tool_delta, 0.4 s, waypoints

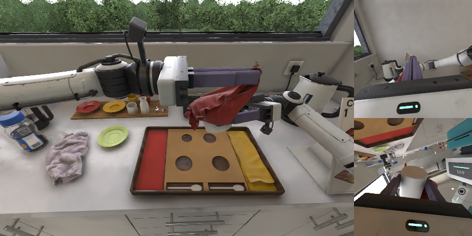R 104 250 311, -97 3 -25, 21 -43 -88, 76. L 138 103 253, 100 -4 -3, -3 0 -100, 2. Base. Head -3 39. Camera 466, 0 63 78, 100 0 0

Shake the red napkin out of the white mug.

R502498502500501497490 L504496492500499500499 B500500500
